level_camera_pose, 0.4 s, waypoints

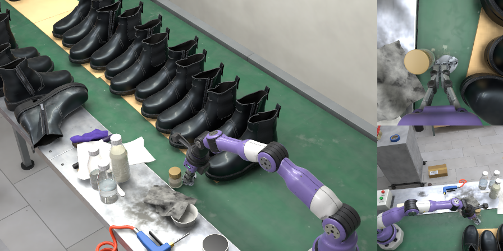R -53 1388 1376, -25 94 23, 68 0 73, 1. Camera 1402, -2 65 76, 100 4 0
R487847594475594523568500573001

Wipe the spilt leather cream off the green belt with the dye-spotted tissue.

R489847589475594523567500574000
